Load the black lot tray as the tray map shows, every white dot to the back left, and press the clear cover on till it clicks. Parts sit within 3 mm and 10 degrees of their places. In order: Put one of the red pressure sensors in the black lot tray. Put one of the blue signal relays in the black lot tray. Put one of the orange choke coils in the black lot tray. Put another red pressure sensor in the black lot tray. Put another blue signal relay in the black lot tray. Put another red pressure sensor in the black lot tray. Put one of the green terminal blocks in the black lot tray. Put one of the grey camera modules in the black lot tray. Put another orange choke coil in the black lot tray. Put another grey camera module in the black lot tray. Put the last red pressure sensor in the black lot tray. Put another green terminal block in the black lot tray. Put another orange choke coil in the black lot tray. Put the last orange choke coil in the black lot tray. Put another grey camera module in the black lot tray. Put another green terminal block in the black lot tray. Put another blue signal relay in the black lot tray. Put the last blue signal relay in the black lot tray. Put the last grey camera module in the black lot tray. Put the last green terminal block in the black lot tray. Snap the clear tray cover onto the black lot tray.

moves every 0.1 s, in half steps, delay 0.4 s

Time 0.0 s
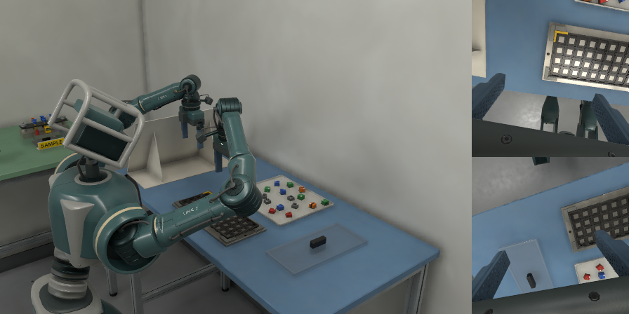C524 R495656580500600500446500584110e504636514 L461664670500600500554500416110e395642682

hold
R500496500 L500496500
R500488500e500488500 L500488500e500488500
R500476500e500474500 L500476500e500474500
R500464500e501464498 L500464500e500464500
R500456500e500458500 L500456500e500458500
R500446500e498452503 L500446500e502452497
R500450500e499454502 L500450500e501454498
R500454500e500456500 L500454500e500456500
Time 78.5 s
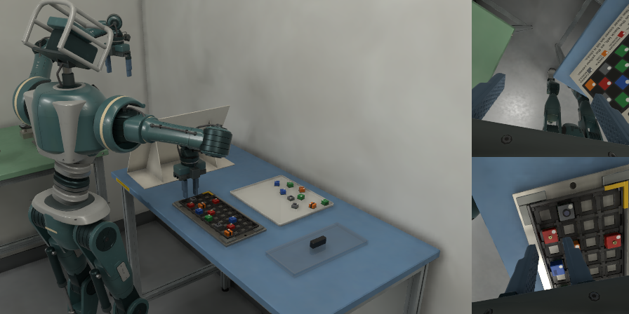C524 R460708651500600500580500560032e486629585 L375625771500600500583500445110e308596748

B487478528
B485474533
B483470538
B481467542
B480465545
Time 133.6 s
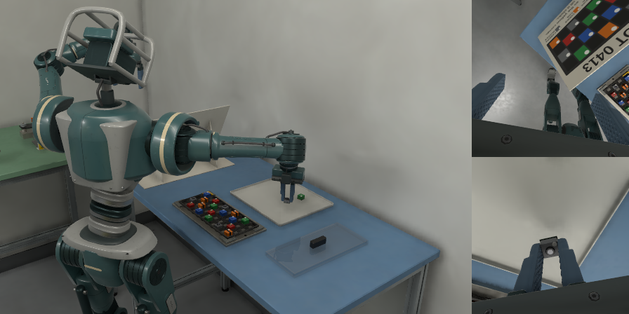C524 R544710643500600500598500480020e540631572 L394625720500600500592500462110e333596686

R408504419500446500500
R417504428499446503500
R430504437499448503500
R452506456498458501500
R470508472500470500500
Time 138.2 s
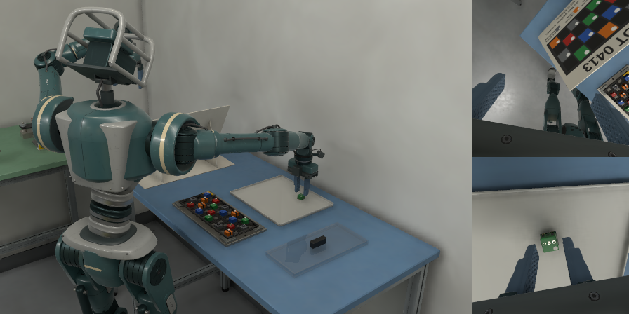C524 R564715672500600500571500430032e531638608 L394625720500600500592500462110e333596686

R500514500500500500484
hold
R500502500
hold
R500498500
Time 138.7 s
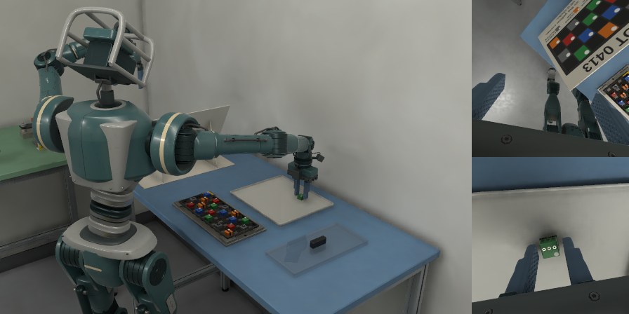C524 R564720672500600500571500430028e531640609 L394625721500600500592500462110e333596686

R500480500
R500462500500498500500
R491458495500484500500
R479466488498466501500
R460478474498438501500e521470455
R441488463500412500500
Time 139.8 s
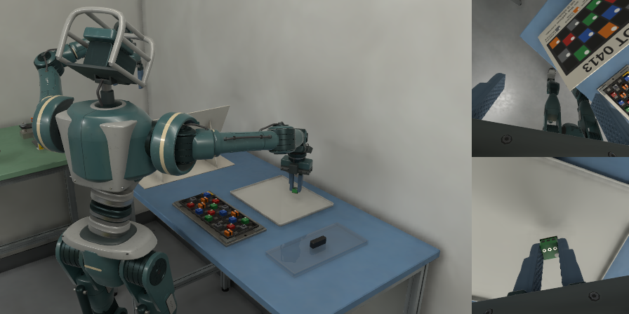C524 R554710666501600500597499477020e537632594 L394625721500600500592500462110e333596686

R390502431499396503500
R388504432498396501500e503494468
R391504433498396501500e502492479
R393502434499396503500
R399502436499396503500
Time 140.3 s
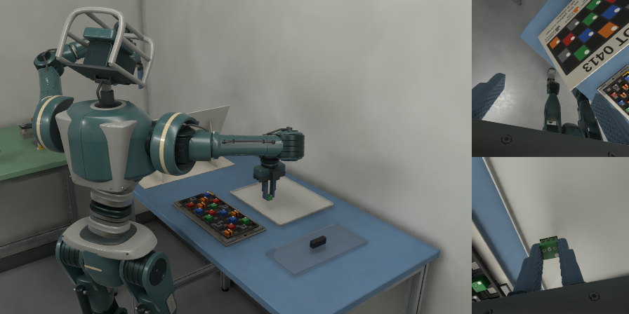C524 R526710648500600501574499567020e540630577 L394625720500600500592500462110e333596686

R412504446501398502500
R430504457501404502500
R452504471500426500500
R472506482500450500500
R487516491498476501500e500498515
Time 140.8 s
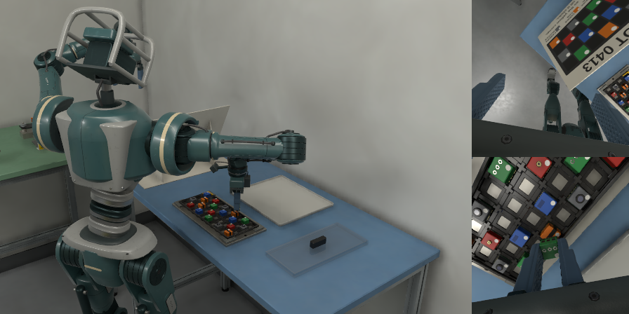C524 R498711631500600500486500599020e540631574 L394625720500600500592500462110e333596686

R495526498e500504515
R501518502500500500500e498506510
R500506500
hold
hold
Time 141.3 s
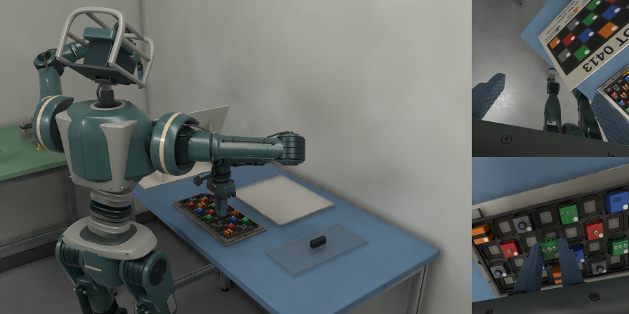C524 R489714625500600500440500580020e540632578 L394625720500600500592500462110e333597686

hold
R501506502
R502510504
R501512502
R501510502
R500508500
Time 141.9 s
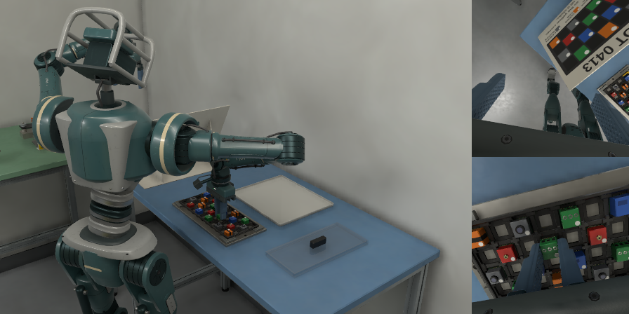C524 R489716625500600500440500580020e540632578 L394625721500600500592500462110e333596686

R500504500500498500515
R500502500500500500509
R500500500500500500500
hold
R500496500
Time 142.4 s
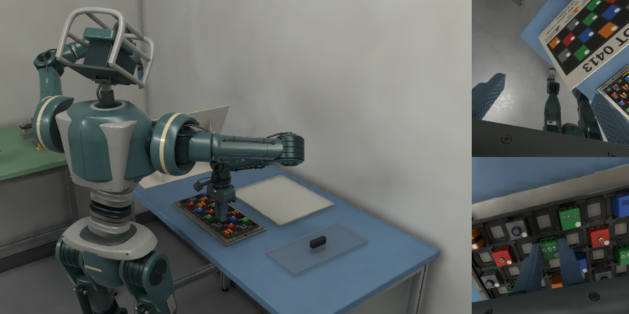C524 R489718626500600500440500580021e540633579 L394625721500600500592500462110e333597686

R500482500
R502466499500500500507
R509460496
R522462490
R541472479500502500500
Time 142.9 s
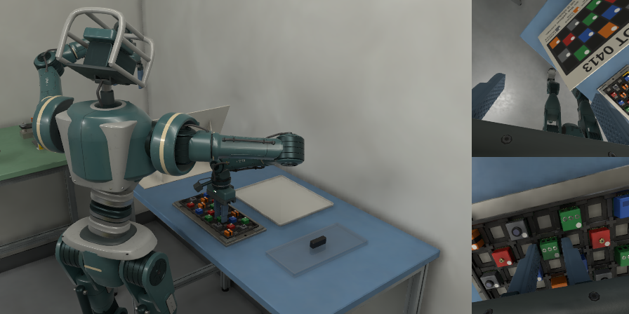C524 R489718626500600500440500580029e540633579 L394625721500600500592500462110e333597686

R561484470
R583492460
R599496451500502500500
R609498446
R613500444501502497500
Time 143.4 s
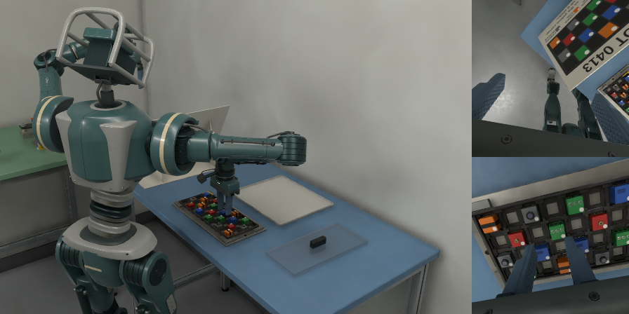C524 R495709622500600500440500580036e539630564 L394625721500600500592500462110e333597686

R613502444e457506421
R615504443e463508438
R615504443499502498500e470504454
R614502442e477506469
R611500445
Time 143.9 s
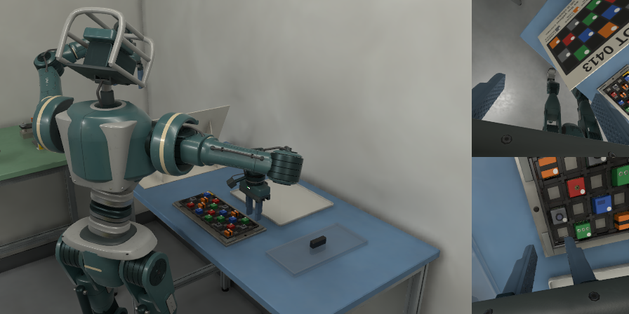C524 R523708608500600500442500581036e529630535 L394625720500600500592500462110e333596686

R606500448499502498500
R591500454
R573498462
R550498475
R531500486e502506504
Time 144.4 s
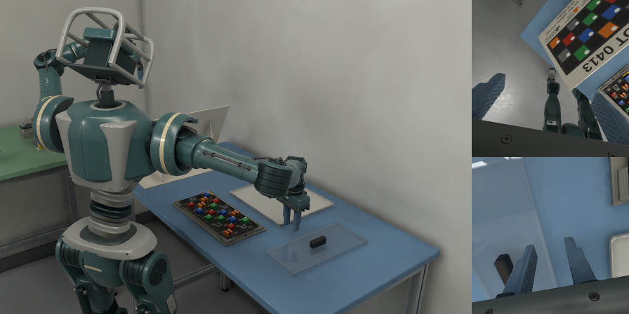C524 R553708593500600500443499582036e524631527 L394625720500600500592500462110e333597686

R513500494
hold
hold
R500500500
E498501
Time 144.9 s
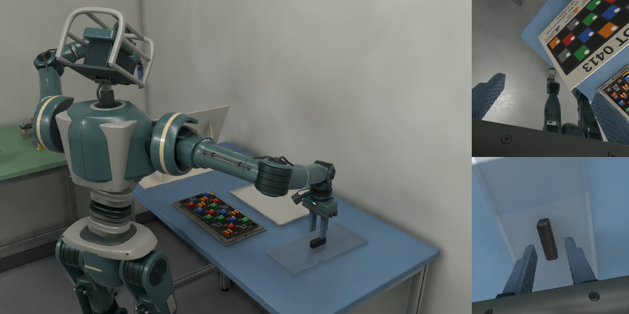C524 R568708585500600500443500582036e524631528 L394625720500600500592500462110e333596686

E482510
E454527
E419548
E390565
E374574
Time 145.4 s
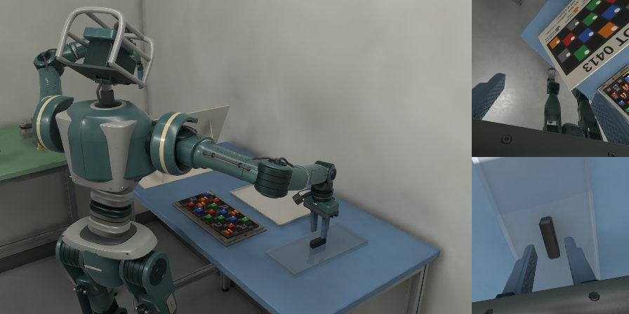C524 R568708585500600500443500582036e524631528 L394625720500600500592500462110e333596686

E375574
E392563
E424545
hold
hold
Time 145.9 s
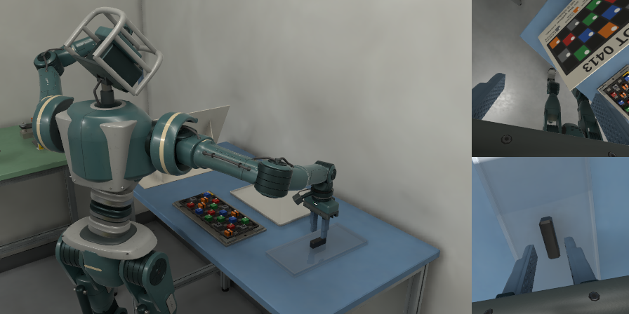C524 R568708585500600500443500582036e524631528 L394625721500600500592500462110e333596686

hold
hold
hold
hold
hold
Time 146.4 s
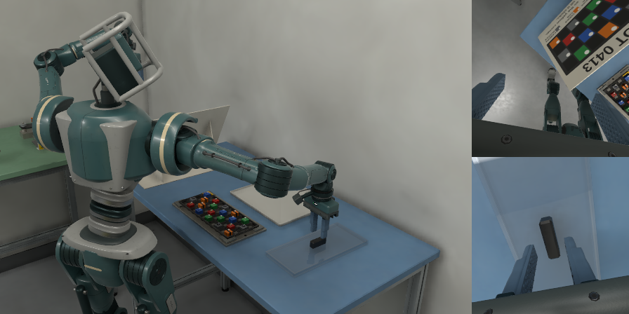C524 R568708585500600500443500582036e524631528 L394625721500600500592500462110e333596686

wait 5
R500512500
R502524501
R501534498499500502500
R500538500
R498532499
R500520500500500500464
R500508500
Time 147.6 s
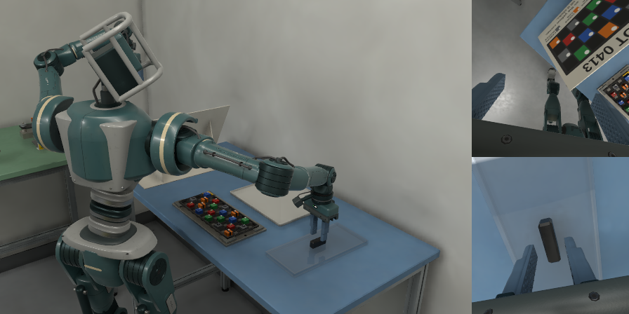C524 R568712585500600500443500582036e525631529 L394625721500600500592500462110e333596686

R500502500
hold
hold
hold
hold
